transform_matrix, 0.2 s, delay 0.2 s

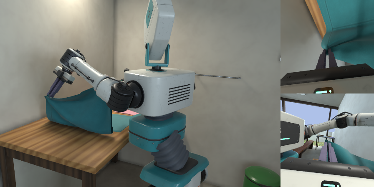R 310 96 1064, -36 93 8, 93 36 0, 5. L 652 247 979, 25 51 -82, -91 -16 -38, 11. Base. Camera -545 769 1290, 66 -71 -23, -73 -69 4
right matrix: 0.033 0.933 -0.360 0.310 -0.077 0.361 0.929 0.096 0.996 -0.003 0.084 1.064; gripper: 0.005
left matrix: 0.325 -0.911 0.254 0.652 -0.847 -0.160 0.507 0.247 -0.421 -0.380 -0.823 0.979; gripper: 0.011
base: 0.000 0.000 0.000

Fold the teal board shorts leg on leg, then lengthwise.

right matrix: 0.033 0.932 -0.360 0.309 -0.077 0.361 0.929 0.097 0.996 -0.003 0.084 1.064; gripper: 0.000
left matrix: 0.327 -0.910 0.255 0.652 -0.845 -0.161 0.509 0.248 -0.422 -0.382 -0.822 0.979; gripper: 0.006
